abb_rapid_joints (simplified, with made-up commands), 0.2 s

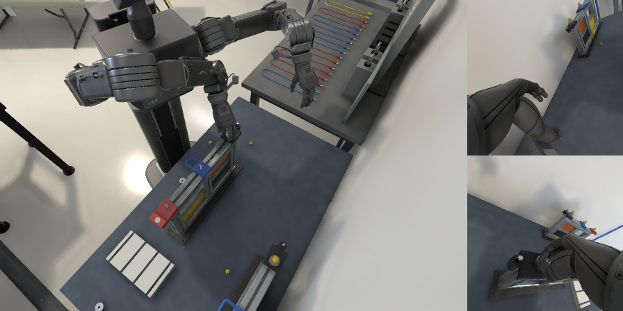R joints 126 -12 -107 118 86 -81 139, 333 105 274, 1 0 -100, 98 -21 1, 10, tips 21 45 95, 19 69 106, 3 67 107, -8 34 56, -18 33 49. L joints 137 100 -116 132 84 -77 24, 396 356 342, 0 0 -100, -98 18 0, 62, tips 13 -2 104, 20 -76 105, 5 -77 105, -8 -33 56, -18 -33 50. Torso joints 722. Base. Camera 748 -193 965, -40 32 -86, 59 81 2
T_ROB_R: MoveAbsJ [126.2,-11.5,-107.1,117.9,85.9,-80.8,139.4], v10, fine, tool0;
T_ROB_R: g_MoveTo 9.8;
T_ROB_R: Set_thumb [20.9,45.5,95.4];
T_ROB_R: Set_index [19.1,68.7,105.7];
T_ROB_R: Set_middle [2.8,67.0,106.7];
T_ROB_R: Set_ring [-8.4,33.9,55.6];
T_ROB_R: Set_little [-18.5,33.5,49.3];
T_ROB_L: MoveAbsJ [137.3,99.6,-115.7,131.7,83.6,-76.5,24.4], v10, fine, tool0;
T_ROB_L: g_MoveTo 62.0;
T_ROB_L: Set_thumb [12.6,-2.0,104.0];
T_ROB_L: Set_index [20.2,-76.5,105.1];
T_ROB_L: Set_middle [5.2,-76.6,105.0];
T_ROB_L: Set_ring [-8.2,-33.5,55.8];
T_ROB_L: Set_little [-17.7,-32.8,50.0];
Set_torso [721.7];
Set_base [0.0,0.0,0.0];

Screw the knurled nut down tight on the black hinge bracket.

T_ROB_R: MoveAbsJ [126.0,-11.7,-107.3,117.8,85.9,-80.7,139.6], v20, fine, tool0;
T_ROB_R: g_MoveTo 69.2;
T_ROB_R: Set_thumb [8.2,-10.4,99.9];
T_ROB_R: Set_index [19.0,74.5,104.3];
T_ROB_R: Set_middle [5.2,73.3,104.2];
T_ROB_R: Set_ring [-8.4,33.8,55.6];
T_ROB_R: Set_little [-18.1,33.8,49.1];
T_ROB_L: MoveAbsJ [137.2,99.5,-115.7,131.5,83.7,-76.5,24.2], v10, fine, tool0;
T_ROB_L: Set_thumb [12.5,-2.2,104.0];
T_ROB_L: Set_middle [5.2,-76.7,105.0];
T_ROB_L: Set_ring [-8.3,-33.4,55.8];
T_ROB_L: Set_little [-17.5,-32.8,49.9];
Set_base [0.1,-0.1,0.0];
